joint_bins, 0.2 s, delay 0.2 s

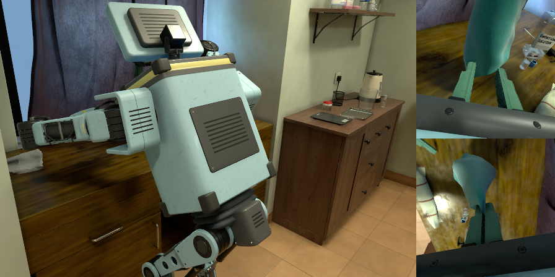R joints 147 29 -94 81 105 -97 -45, 577 -163 1103, 16 1 -99, 98 13 16, 2. L joints 104 31 -92 125 10 -49 72, 499 -55 927, 63 -70 -35, -74 -67 0, 30. Torso joints 365. Base. Camera -731 745 1399, 63 -69 -36, -73 -69 4

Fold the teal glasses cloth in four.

129 126 127 127 128 126 145 0 127 126 129 129 127 123 129 69 128 128 128 128
